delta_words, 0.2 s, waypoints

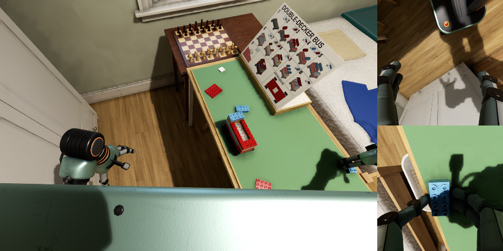R 701 738 189, 0 100 0, -100 0 -6, 40, tips 0 -28 144, 12 29 146, -12 29 146. L -253 620 148, 0 100 0, -38 0 -92, 126, tips 0 75 145, 12 -74 147, -12 -74 147. Base. Camera 772, 0 89 46, 100 0 0

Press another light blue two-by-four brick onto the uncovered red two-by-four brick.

R right 0 tipaway 0 open 14t500492501i500506501m500506501 L right 0 B500500500
